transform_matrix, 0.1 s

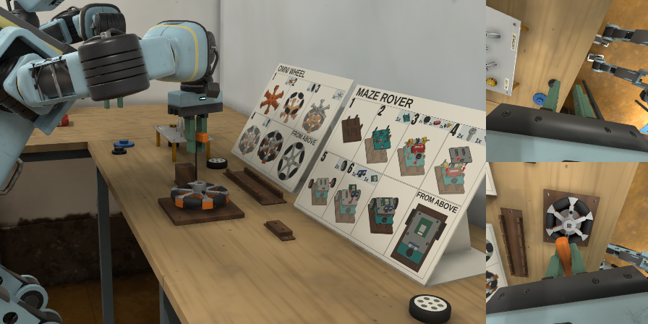R 399 -375 135, 0 0 -100, -98 -18 0, 15. L 374 80 162, 0 0 -100, -100 3 0, 26. Base. Camera -154 -1483 430, 50 83 -26, 86 -51 2
right matrix: 0.179 -0.984 0.002 0.399 -0.984 -0.179 -0.002 -0.375 0.002 -0.002 -1.000 0.135; gripper: 0.015
left matrix: -0.026 -1.000 0.003 0.374 -1.000 0.026 -0.002 0.080 0.002 -0.003 -1.000 0.162; gripper: 0.026
base: 0.000 0.000 0.000

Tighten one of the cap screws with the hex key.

right matrix: 0.640 -0.768 0.003 0.398 -0.768 -0.640 -0.001 -0.376 0.002 -0.002 -1.000 0.135; gripper: 0.000
left matrix: -0.026 -1.000 0.003 0.374 -1.000 0.026 -0.002 0.079 0.002 -0.003 -1.000 0.162
